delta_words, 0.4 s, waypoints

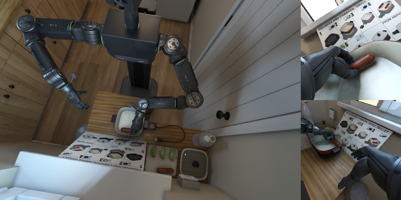R -326 813 249, 40 91 11, 27 0 -96, 81, tips 13 -10 103, 18 89 104, 3 89 105, -10 90 102, -24 88 86. L -65 937 89, -32 87 -37, 9 42 90, 20, tips 13 -23 104, 20 -55 105, 5 -56 105, -9 -36 47, -18 -35 43. Base. Camera 1007, 6 95 30, 100 -6 0

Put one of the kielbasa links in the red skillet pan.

R right 0t500500500m500500500l501499500 L right 3 up 24 away 11 open 3t500501500i500498500m500499500r500500500l500500500 B500500500
